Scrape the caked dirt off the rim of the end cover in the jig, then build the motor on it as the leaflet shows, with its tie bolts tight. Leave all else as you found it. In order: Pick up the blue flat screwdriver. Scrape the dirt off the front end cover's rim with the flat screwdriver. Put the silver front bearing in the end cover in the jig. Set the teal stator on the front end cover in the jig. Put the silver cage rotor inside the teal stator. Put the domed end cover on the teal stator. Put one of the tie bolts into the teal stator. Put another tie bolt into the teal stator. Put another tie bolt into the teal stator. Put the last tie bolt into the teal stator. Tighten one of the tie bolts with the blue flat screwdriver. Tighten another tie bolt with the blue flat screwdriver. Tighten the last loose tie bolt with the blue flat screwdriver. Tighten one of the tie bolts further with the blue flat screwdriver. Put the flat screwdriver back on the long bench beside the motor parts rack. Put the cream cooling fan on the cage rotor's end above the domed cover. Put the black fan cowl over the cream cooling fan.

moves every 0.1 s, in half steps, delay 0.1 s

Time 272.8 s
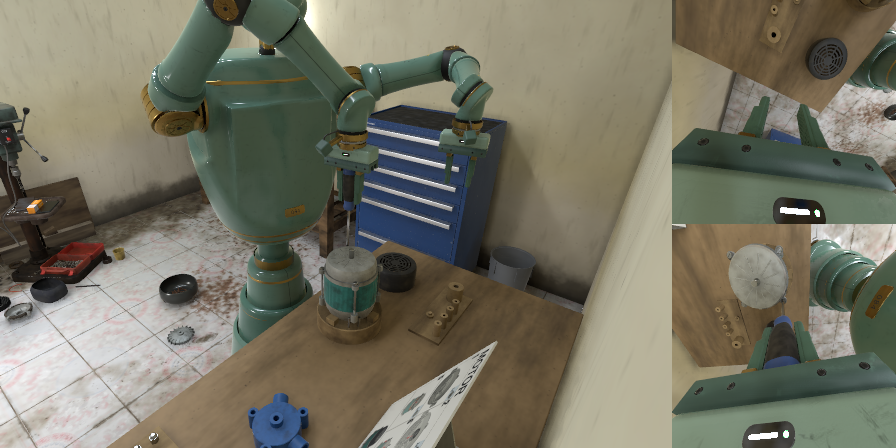C528 R509590456499600500408499538029e457489434 L579590484500600500409500541040e584525555

R493498500502386501500
R494500498500384500500
R494500498500384500500
R494500498500384500500
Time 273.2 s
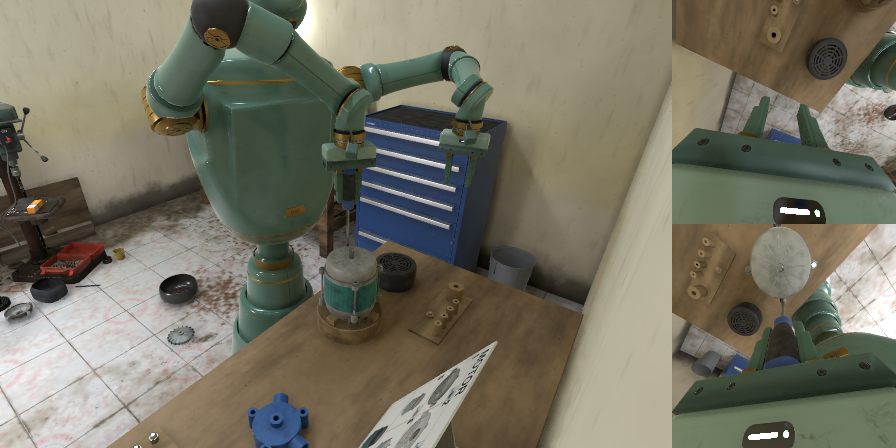C528 R508590456499600500412499453029e455499421 L579590483500600500409500541040e584525555

R494500498500384500500
R494500495500386500500
R496500495500384500500
R499500494500384500500
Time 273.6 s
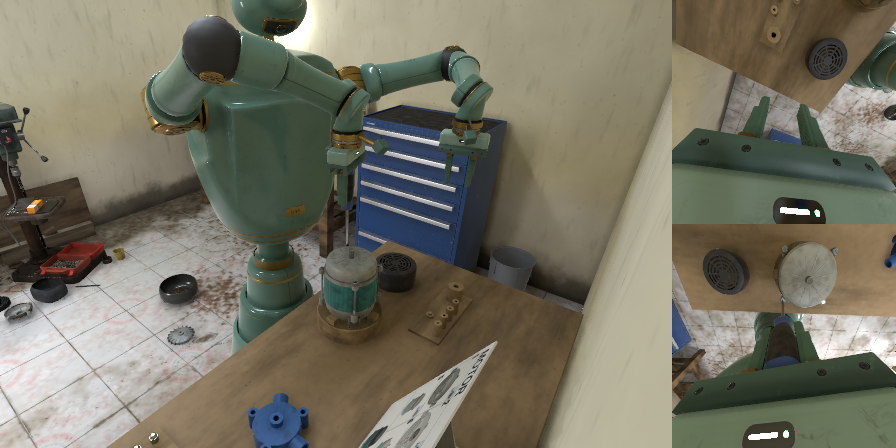C528 R507590455500600500482500402029e453511412 L579590483500600500409500541040e584525555

R500500493500384500500
R500500493500382500500
R502500494498384499500
R505500496498384499500
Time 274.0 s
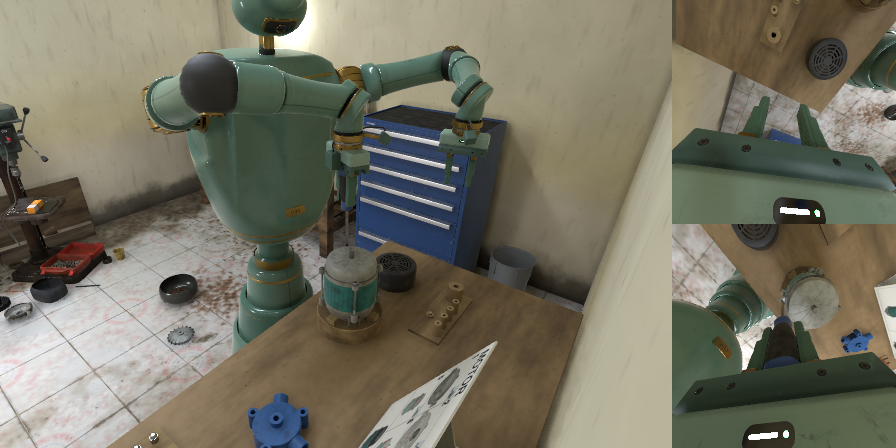C528 R507590454501600500566500425029e453523407 L579590483500600500409500541040e584525555

R506500499500386500500
R506500499500384500500
R506498499498384499500
R504498501498384499500e507556497
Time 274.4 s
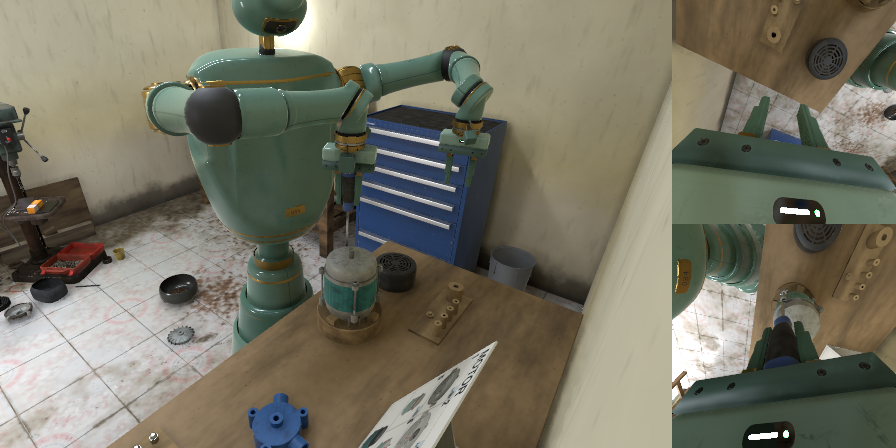C528 R508590453501600500600499504029e454533405 L579590483500600500409500541040e584525555

R505500504500382500500
R505500504500384500500
R504500505500382500500
R503500507500384500500
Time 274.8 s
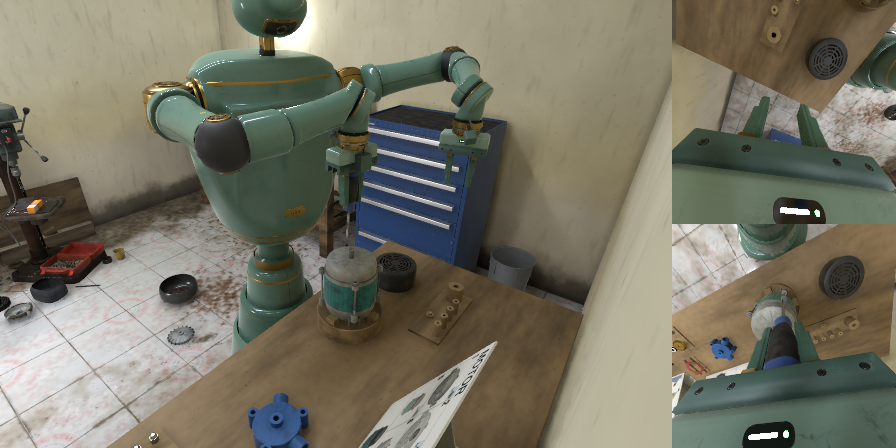C528 R509590453500600501568499573029e456542406 L579590483500600500409500541040e584525555

R501500508500384500500e509552514
R501500508500384500500
R500500507501382498500
R497500508501382498500e504526508
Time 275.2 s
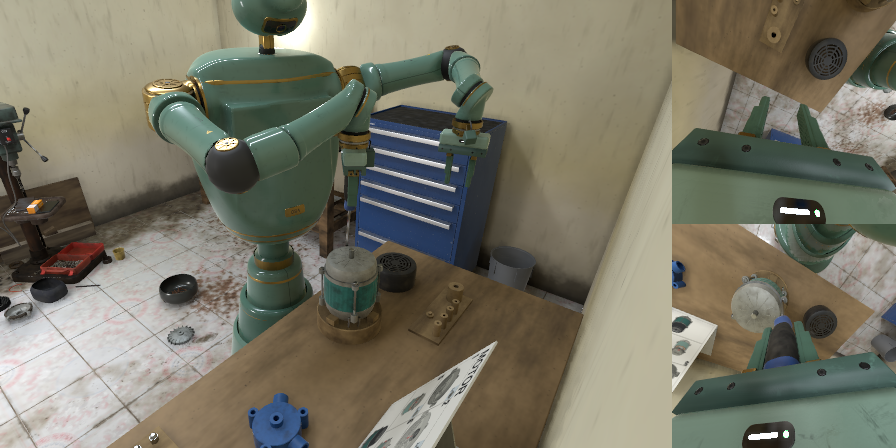C528 R510590455500600501473499596029e458555409 L579590484500600500409500541040e584525555

R495500506500386500500e503506502
R494500505500390500500e502502501
R498502503500434500500e500506503
R499506502500486500500
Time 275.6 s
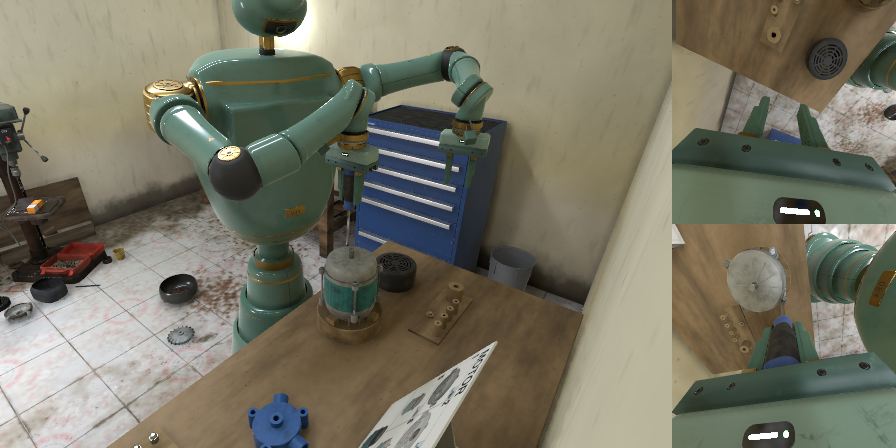C528 R510590455499600501416499554029e458557410 L579590484500600500409500541040e584525555

R500506500500546500500
R502506497500594500500
R502506494502616501500
R500506493500622503500e494456488
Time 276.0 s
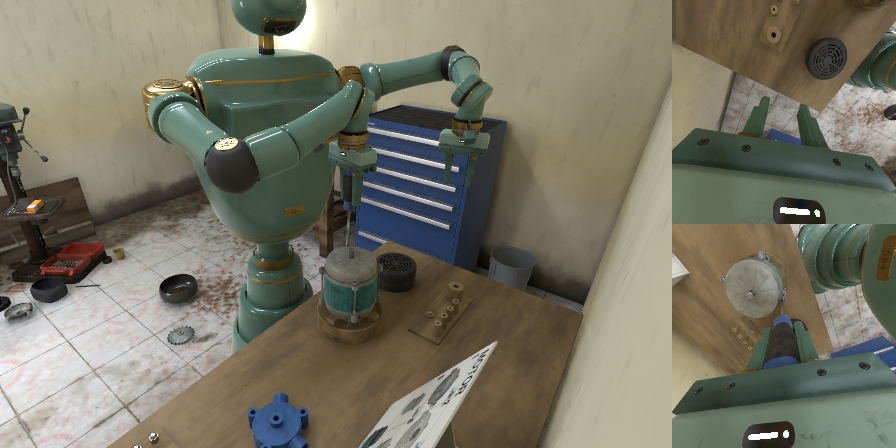C528 R510590455500600501459499591029e457550407 L579590484500600500409500541040e584525555

R497506493499620502500
R496506495499620502500
R495506494500618503500
R495506494500620503500
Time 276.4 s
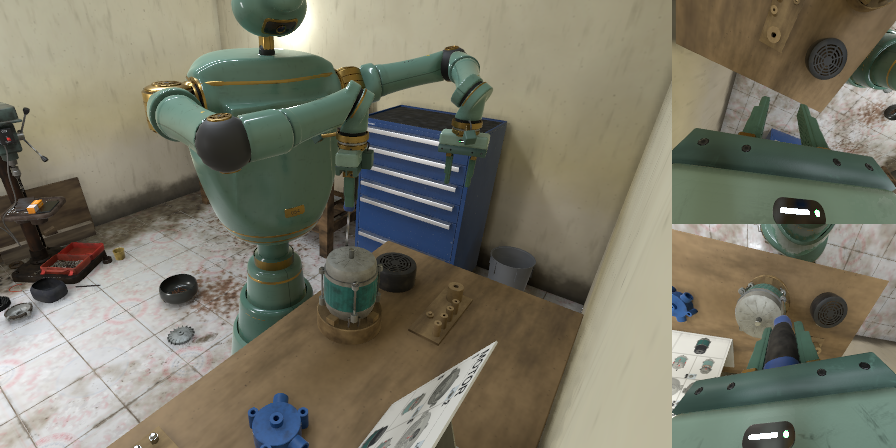C528 R509590454502600501545498589029e455539405 L579590484500600500409500541040e584525555

R494506495499620504500e496464499
R492506497499620504500e499472502
R491506499500620503500e498456506
R491506499500618503500e497448508
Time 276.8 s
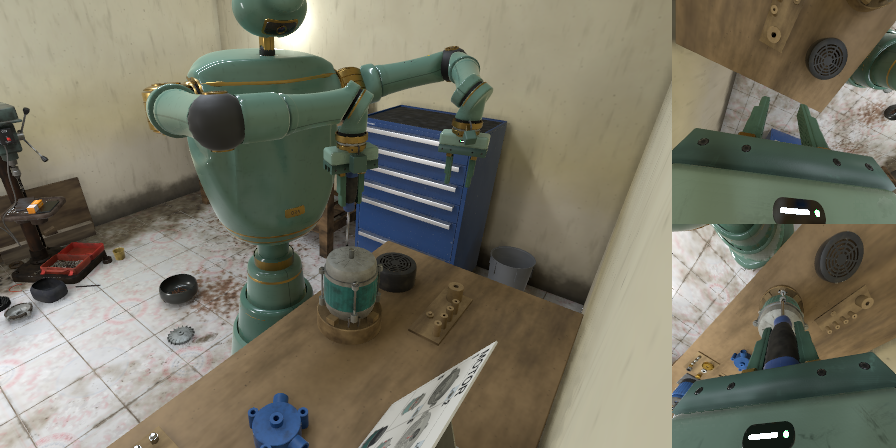C528 R508590454502600500598498520029e454530406 L579590484500600500409500541040e584525555

R492506501500620503500e497448510
R493506503500620503500
R495506504500620503500
R494506505500620503500
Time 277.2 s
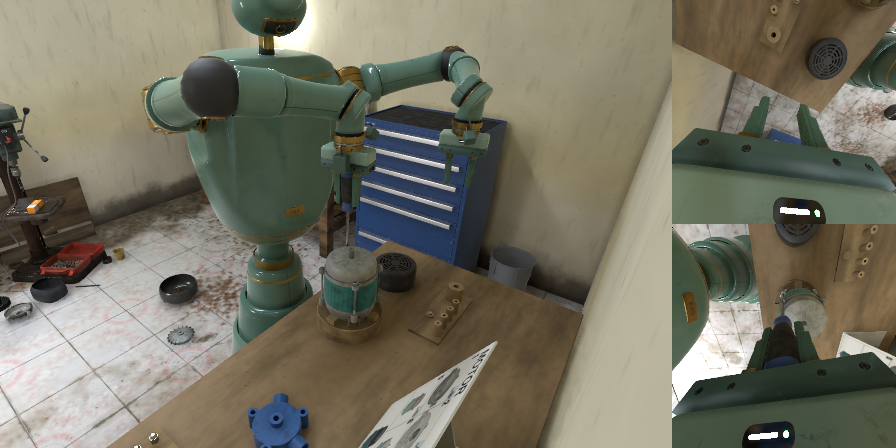C528 R508590454501600500577499436029e453518408 L579590484500600500409500541040e584525555

R494506505499620502500
R495506506500620503500
R498506506500620503500
R498506506500618503500
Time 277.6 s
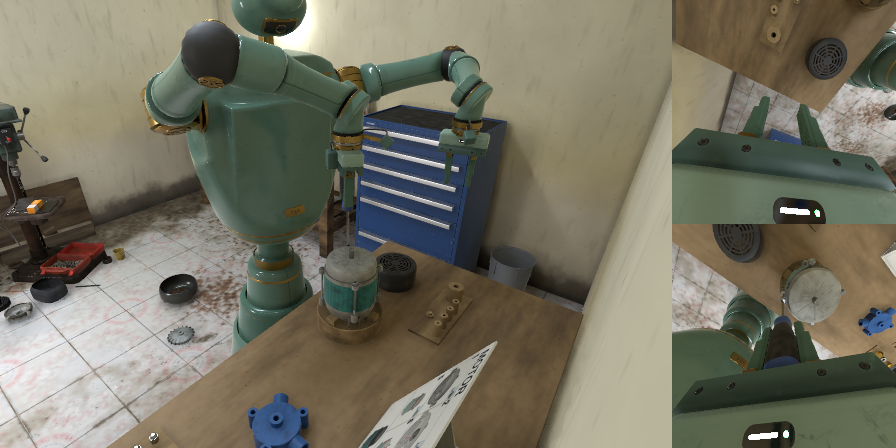C528 R508590455500600499498499400029e454507415 L579590484500600500409500541040e584525555

R500506507500620500500
R501506506499618502500
R502506504499620502500
R503506502500620500500e509472539
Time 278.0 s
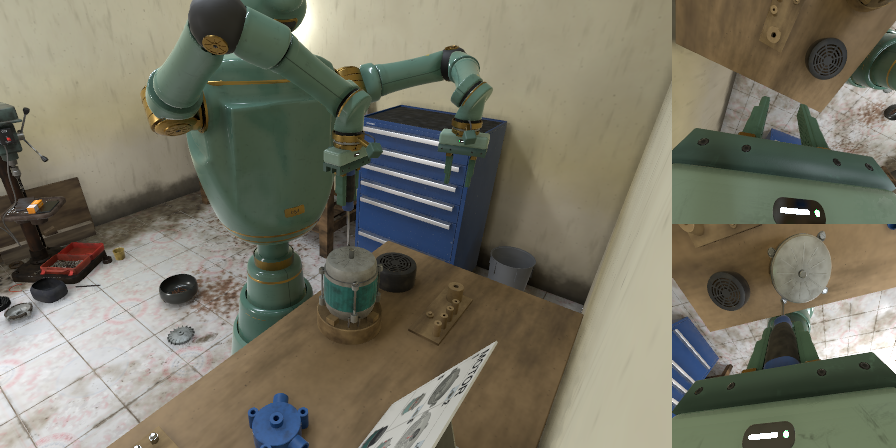C528 R508590456500600500421499439029e456496425 L579590484500600500409500541040e584525555

R503506502500620500500e509488521
R504506501500620500500
R504506498502620501500
R504506498499612502500
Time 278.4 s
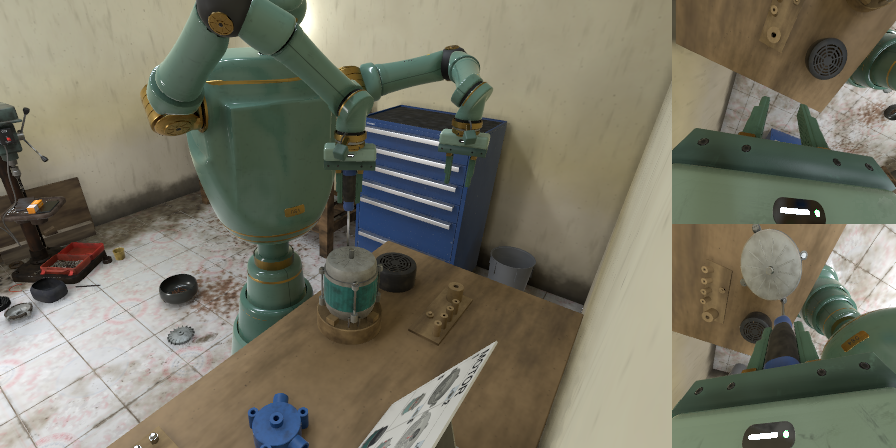C528 R509590456500600501403499525029e457491432 L579590483500600500409500541040e584525555

R501506498499570502500
hold
hold
R499502502
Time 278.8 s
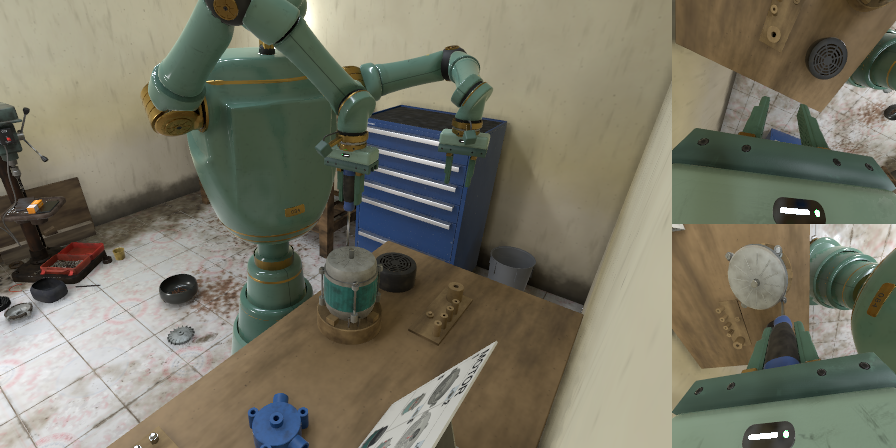C528 R509590455500600501415499553029e457488436 L579590484500600500409500541040e584525555

R499498502499494502500
R496496505499452502500
R494496505500406500500
R492500501501386498500
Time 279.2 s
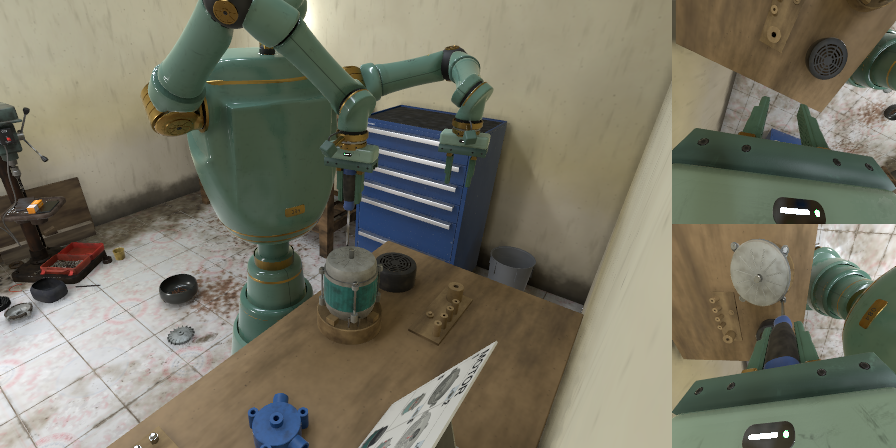C528 R509590456499600500402499518029e457491431 L579590484500600500409500541040e584525555

R492500497500384500500
R492498497500384500500
R494498498500384500500
R494500495500384500500
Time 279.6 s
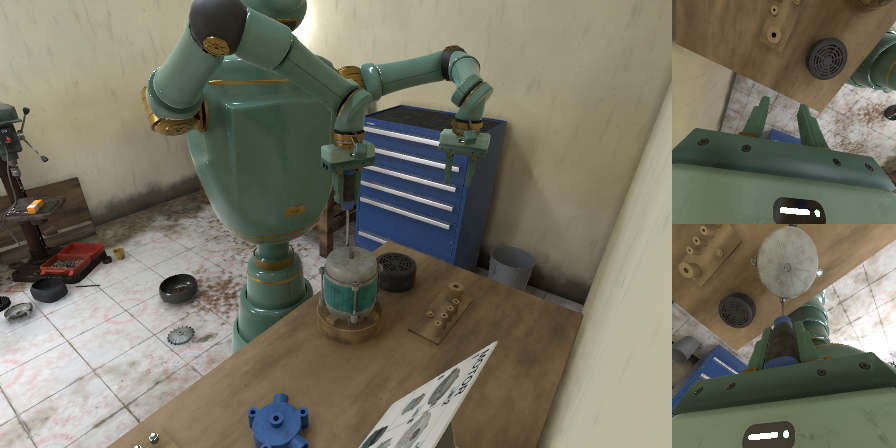C528 R508590456499600500425499434029e455502419 L579590484500600500409500541040e584525555

R495500494500384500500
R495500494500384500500
R497500493500384500500
R500500493500382500500
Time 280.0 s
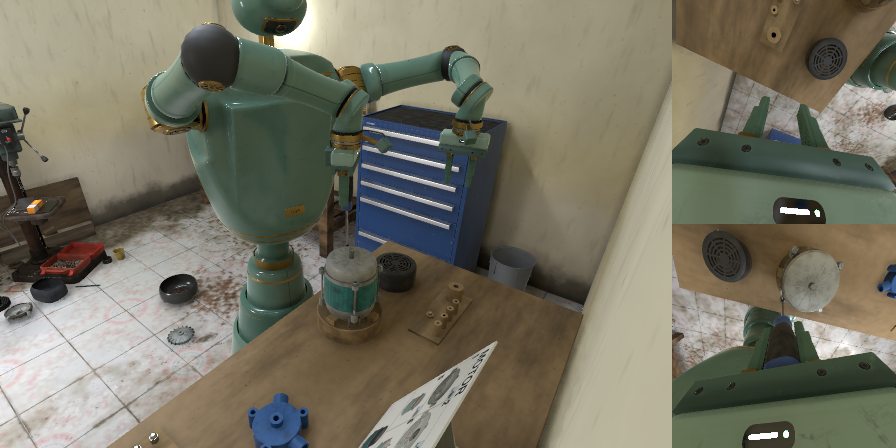C528 R507590455500600500505500400029e453514410 L579590483500600500409500541040e584525555

R502500494500386500500
R504500495500384500500
R505500496498384499500
R505500496498384499500
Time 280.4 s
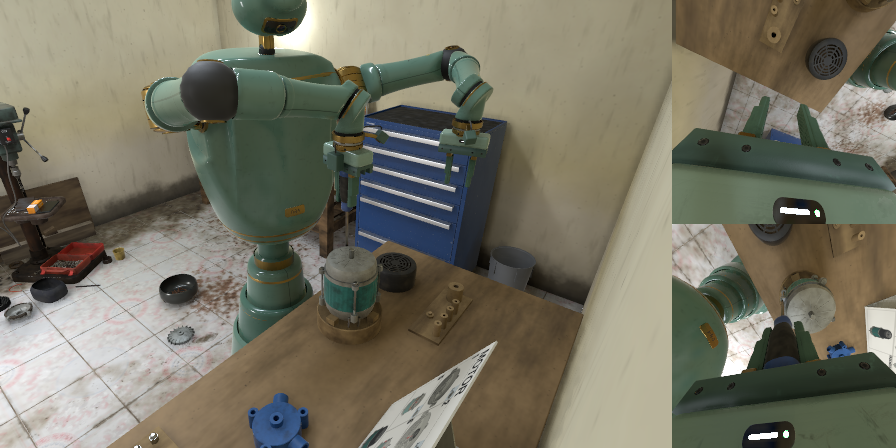C528 R507590454501600500581500441029e453525406 L579590483500600500409500541040e584525555

R506500499500384500500
R507500500500384500500
R506500502500384500500
R505498504500384500500e509556501
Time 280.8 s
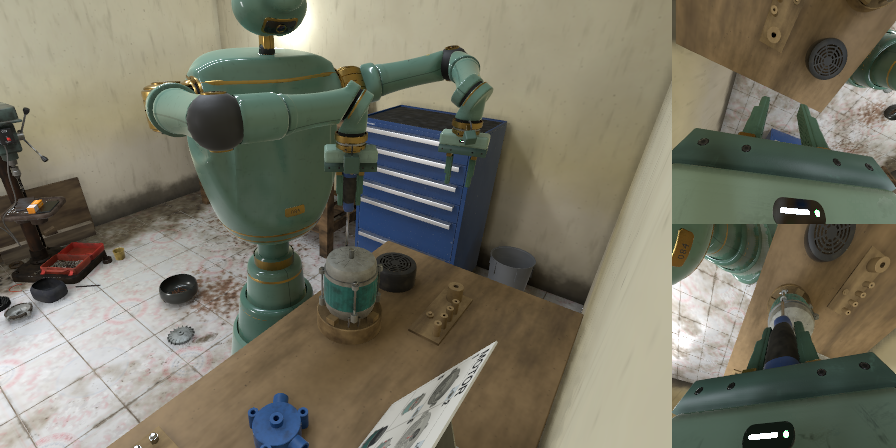C528 R508590453500600501597500526029e455535405 L579590483500600500409500541040e584525555

R506498505501382498500
R505500506501384498500
R503500507498382499500
R501500508498382499500
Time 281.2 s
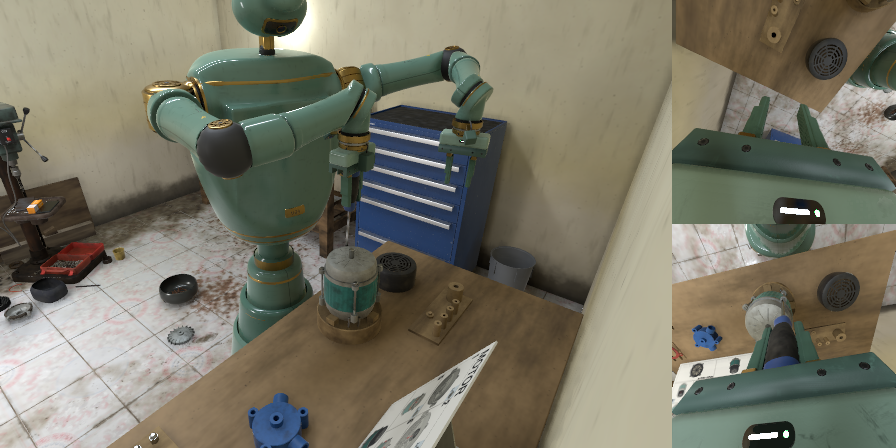C528 R510590454500600501539499592029e457547407 L579590483500600500409500541040e584525555

R500500510500386500500e509550514
R499500509500386500500
R497500508500382500500e505530511
R495500506500384500500e502510504
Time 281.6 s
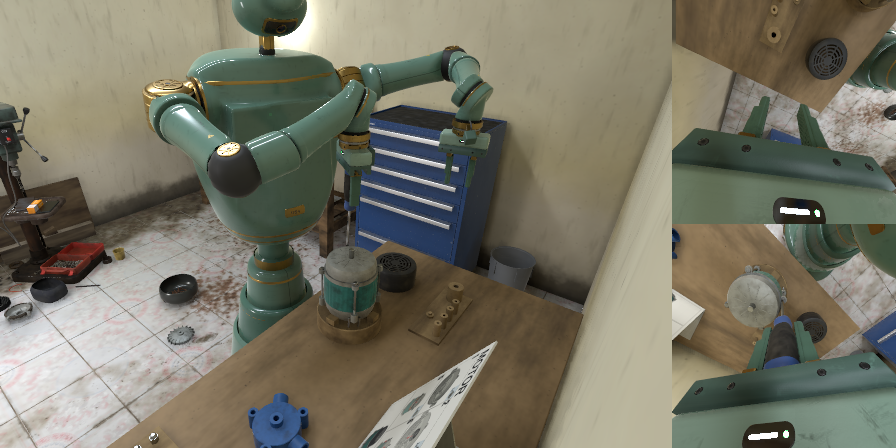C528 R510590455499600501453499588029e458556409 L579590483500600500409500541040e584525555

R494500505500390500500e500500500
R495504504500432500500e498502499
R499506502500486500500
R501506498500548500500
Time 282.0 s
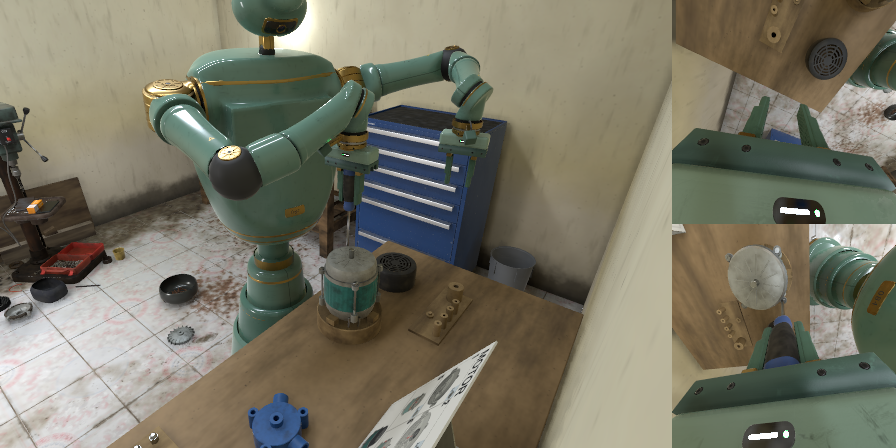C528 R509590456499600500416499554029e458556409 L579590484500600500409500541040e584525555

R504504495502596501500
R502506494502614501500e494460488
R500506493499620502500
R497506493499620502500
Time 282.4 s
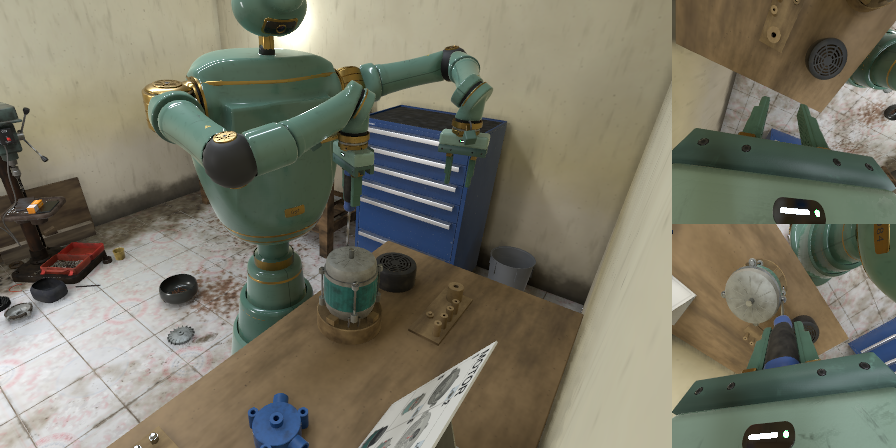C528 R510590455501600501480499598029e457547407 L579590484500600500409500541040e584525555

R496506492499620502500e493454493
R495506494500620503500e495456496
R495506494499620504500e496450499
R494506495499620504500e496462499
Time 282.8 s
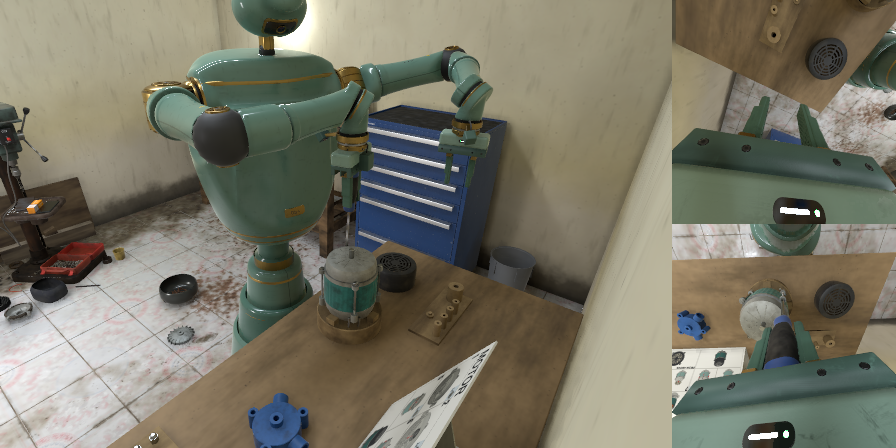C528 R509590454502600501564498577029e455537406 L579590483500600500409500541040e584525555

R492506497500622503500e498462503
R491506499500620503500e496454505
R491506499500618503500e496452505
R492506501500618503500
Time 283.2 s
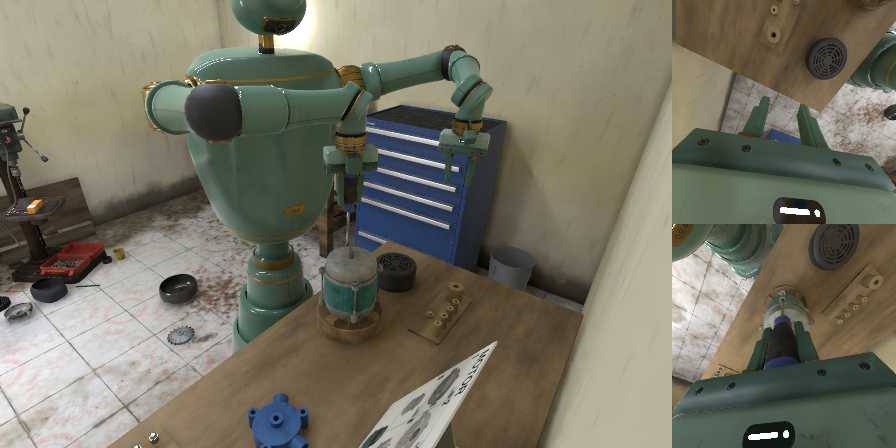C528 R508590454502600500600498498029e454527406 L579590484500600500409500541040e584525555

R490506503500620503500
R492506504500620503500
R492506504500620503500
R494506505500620503500
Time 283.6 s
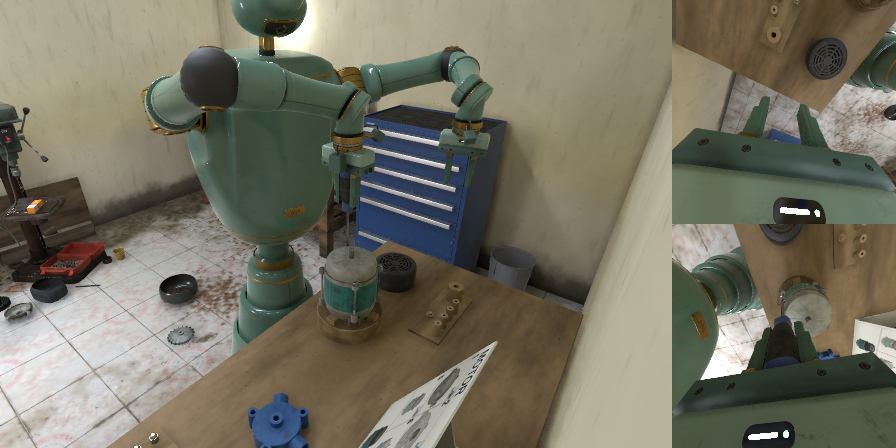C528 R507590454501600499561499421029e453515410 L579590484500600500409500541040e584525555

R495506506500620503500
R497506508500618503500
R498506506500620503500
R500506507500622503500
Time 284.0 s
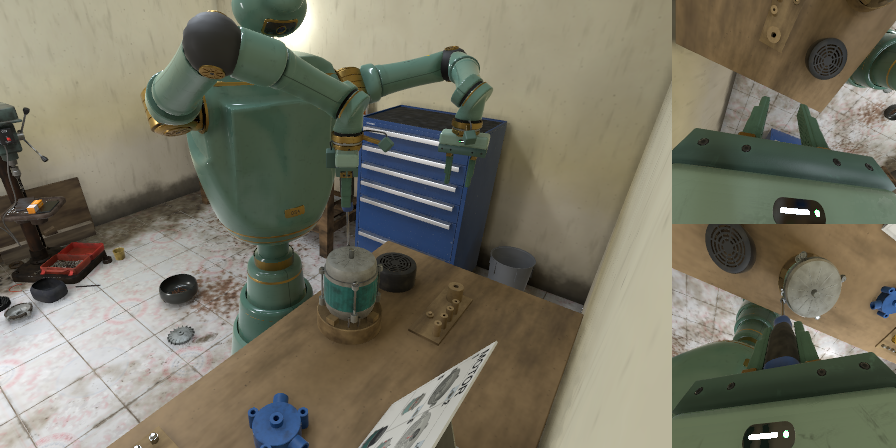C528 R507590455500600499476500403029e454504417 L579590484500600500409500541040e584525555

R501506506499622502500
R501506506499618502500
R503506502500620500500e510472537
R504506501500620500500e510490520
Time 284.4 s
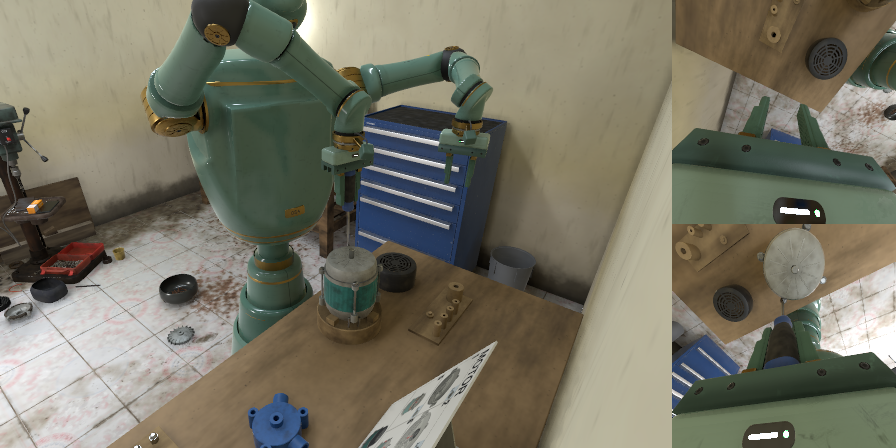C528 R508590456500600500409500459029e456494427 L579590484500600500409500541040e584525555

R504506501500620500500
R506506499500618500500
R504506498499612502500
R501506498499570502500
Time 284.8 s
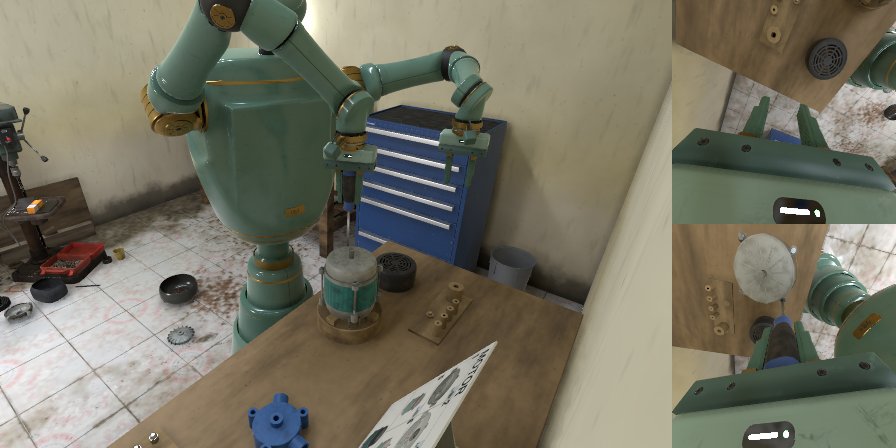C528 R509590456500600501410499543029e457489435 L579590484500600500409500541040e584525555

R500506497499528502500
hold
hold
R499502502
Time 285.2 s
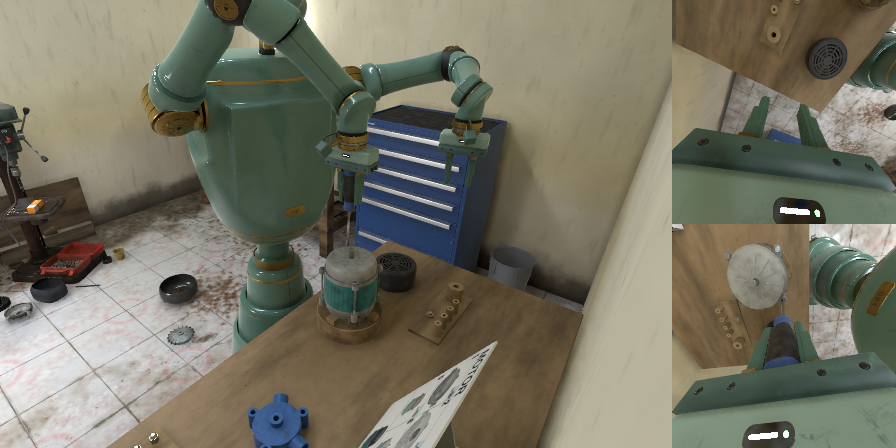C528 R510590456499600501415499553029e458488437 L579590484500600500409500541040e584525555

R498498503497492500500
R495498504500452500500
R493498503500412500500
R493498500500394500500
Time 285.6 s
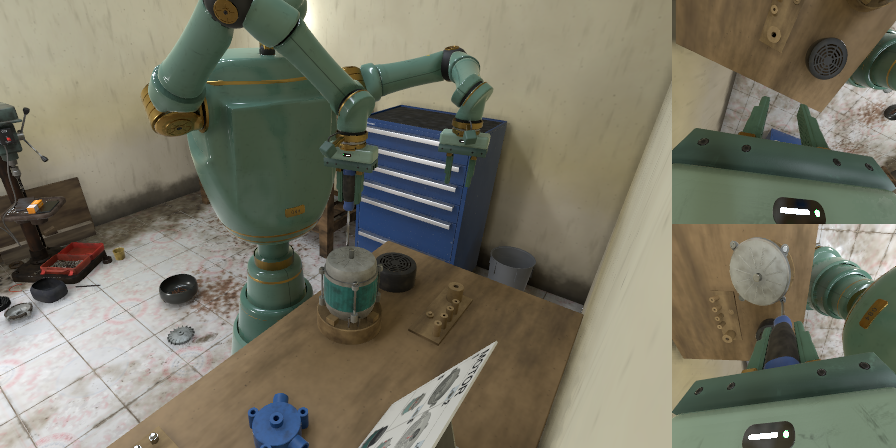C528 R509590456499600500402499519029e457491432 L579590484500600500409500541040e584525555

R493498500500390500500
R491500499500390500500
R492500497500390500500
R492500494500388500500
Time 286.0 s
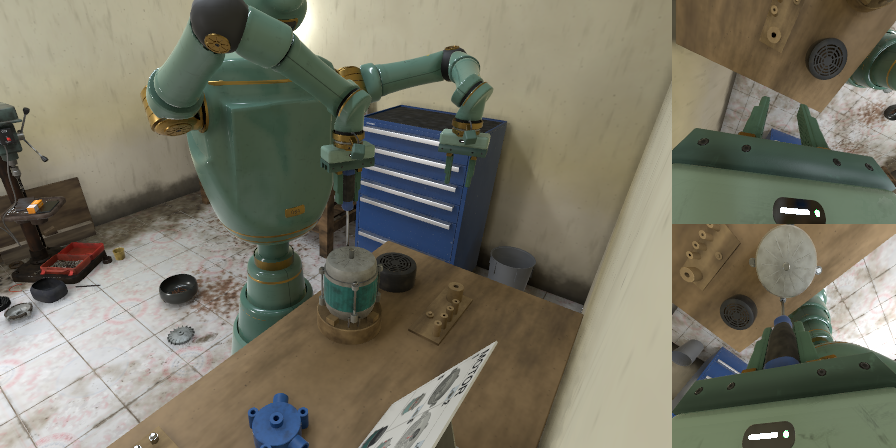C528 R508590456500600499421499439029e455501420 L579590484500600500409500541040e584525555

R493500493500388500500
R497498493500390500500
R499498494499388502500
R499500494499390502500
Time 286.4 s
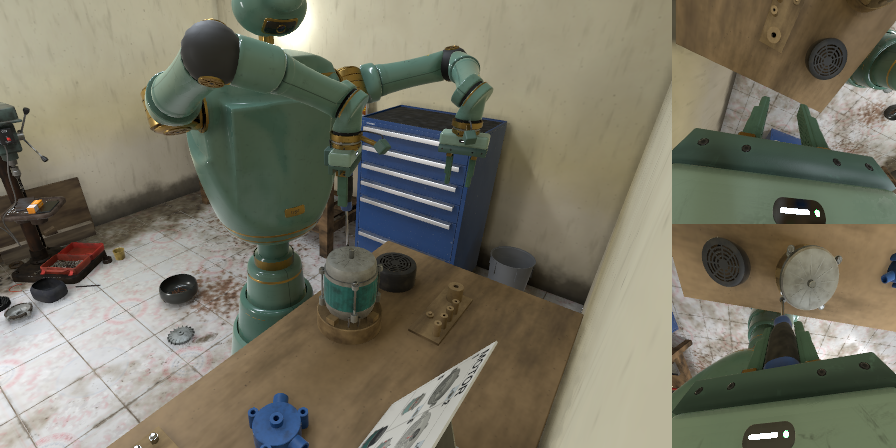C528 R507590455500600499495499400029e453512411 L579590483500600500409500541040e584525555

R500500493500390500500
R503500492500390500500
R504500495500390500500
R505500496500390500500
